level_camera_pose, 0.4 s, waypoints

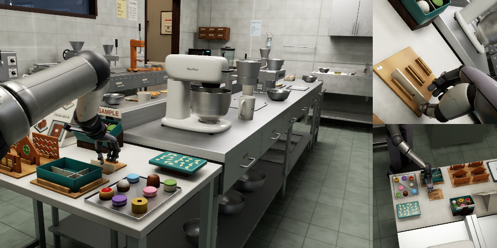R -263 402 1042, 0 100 0, 47 0 88, 22, tips 13 22 105, 18 57 105, 3 56 105, -10 57 102. Base. Camera 441, 1 25 97, 100 -4 0
R434600511500600500547500588022t500500500i500500500m500500500r500500500 B500500500

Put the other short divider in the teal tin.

R435604511500600500548500588022 B500500501
